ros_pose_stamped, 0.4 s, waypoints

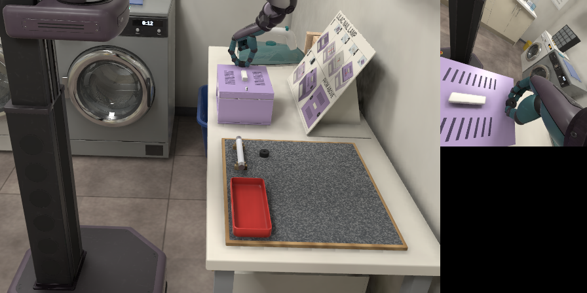R 491 252 125, 1 1 -100, -92 38 -1, 18, tips 18 30 124, 23 63 124, 6 63 124, -10 43 56, -22 42 51. Base. Camera 369 -1260 685, 4 86 -50, 100 -1 5
pose: {position: {x: 0.4906, y: 0.2518, z: 0.1251}, orientation: {x: -0.556, y: 0.831, z: 0.000, w: 0.007}}
gripper: {position: 0.0176}
thumb: {thumb_x: 0.0175, thumb_y: 0.0301, thumb_z: 0.1237}
index: {index_x: 0.0233, index_y: 0.0625, index_z: 0.1243}
middle: {middle_x: 0.0058, middle_y: 0.0630, middle_z: 0.1240}
ring: {ring_x: -0.0098, ring_y: 0.0429, ring_z: 0.0556}
little: {little_x: -0.0218, little_y: 0.0416, little_z: 0.0510}
base: {forward: 0.0000, left: 0.0000, turn_left: 0.000}

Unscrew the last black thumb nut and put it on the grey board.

pose: {position: {x: 0.4894, y: 0.2527, z: 0.1262}, orientation: {x: -0.888, y: 0.460, z: 0.001, w: -0.002}}
gripper: {position: 0.0030}
thumb: {thumb_x: 0.0168, thumb_y: 0.0482, thumb_z: 0.1175}
index: {index_x: 0.0221, index_y: 0.0556, index_z: 0.1222}
middle: {middle_x: 0.0058, middle_y: 0.0564, middle_z: 0.1215}
ring: {ring_x: -0.0100, ring_y: 0.0424, ring_z: 0.0561}
little: {little_x: -0.0215, little_y: 0.0416, little_z: 0.0511}
base: {forward: -0.0001, left: -0.0001, turn_left: 0.000}
